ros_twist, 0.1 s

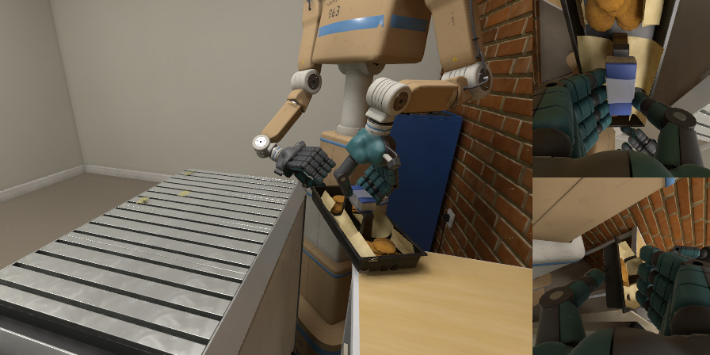R 199 69 -15, -45 84 -29, 29 44 85, 56, tips 0 -43 180, 43 39 183, 14 39 183, -14 39 183, -43 39 183. L 245 287 28, -5 -23 -97, 95 -31 2, 34, tips 0 30 179, 43 -30 183, 14 -30 183, -14 -30 183, -43 -30 183. Camera 831 811 326, -45 -82 -34, -88 48 2

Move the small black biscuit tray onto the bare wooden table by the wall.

right_twist: {linear: {x: 0.022, y: -0.041, z: 0.019}, angular: {x: 0.00, y: 0.00, z: 0.00}}
right_gripper: {position: 0.057}
right_thumb: {thumb_x: 0.000, thumb_y: 0.000, thumb_z: 0.000}
right_index: {index_x: 0.000, index_y: 0.000, index_z: 0.000}
right_middle: {middle_x: 0.000, middle_y: 0.000, middle_z: 0.000}
right_ring: {ring_x: 0.000, ring_y: 0.000, ring_z: 0.000}
right_little: {little_x: 0.000, little_y: 0.000, little_z: 0.000}
left_twist: {linear: {x: 0.048, y: 0.173, z: -0.014}, angular: {x: -0.03, y: 0.00, z: -0.48}}
left_gripper: {position: 0.019}
left_thumb: {thumb_x: 0.000, thumb_y: 0.000, thumb_z: 0.000}
left_index: {index_x: 0.000, index_y: 0.000, index_z: 0.000}
left_middle: {middle_x: 0.000, middle_y: 0.000, middle_z: 0.000}
left_ring: {ring_x: 0.000, ring_y: 0.000, ring_z: 0.000}
left_little: {little_x: 0.000, little_y: 0.000, little_z: 0.000}
